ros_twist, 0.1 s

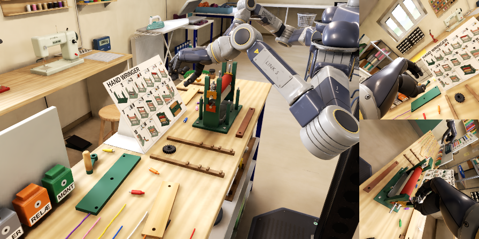R 469 -170 267, 20 -3 -98, -1 100 -3, 14, tips 15 33 124, 21 63 125, 4 61 125, -13 56 121, -27 58 109. L 490 356 314, 43 0 -90, -90 1 -43, 24, tips 15 -27 124, 23 -66 125, 6 -67 125, -10 -40 66, -21 -39 60. Base. Camera 158 1096 600, 37 -81 -47, -91 -41 0

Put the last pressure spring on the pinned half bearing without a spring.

right_twist: {linear: {x: 0.004, y: -0.004, z: -0.013}, angular: {x: 0.06, y: -0.25, z: -0.04}}
right_gripper: {position: 0.000}
right_thumb: {thumb_x: 0.000, thumb_y: 0.000, thumb_z: 0.000}
right_index: {index_x: 0.000, index_y: 0.000, index_z: 0.000}
right_middle: {middle_x: 0.000, middle_y: 0.000, middle_z: 0.000}
right_ring: {ring_x: 0.000, ring_y: 0.000, ring_z: 0.000}
right_little: {little_x: 0.000, little_y: 0.000, little_z: 0.000}
left_twist: {linear: {x: 0.003, y: 0.003, z: -0.002}, angular: {x: 0.00, y: 0.00, z: 0.00}}
left_gripper: {position: 0.025}
left_thumb: {thumb_x: 0.000, thumb_y: 0.000, thumb_z: 0.000}
left_index: {index_x: 0.000, index_y: 0.000, index_z: 0.000}
left_middle: {middle_x: 0.000, middle_y: 0.000, middle_z: 0.000}
left_ring: {ring_x: 0.000, ring_y: 0.000, ring_z: 0.000}
left_little: {little_x: 0.000, little_y: 0.000, little_z: 0.000}
cmd_vel: {linear: {x: 0.000, y: 0.000}, angular: {z: 0.00}}
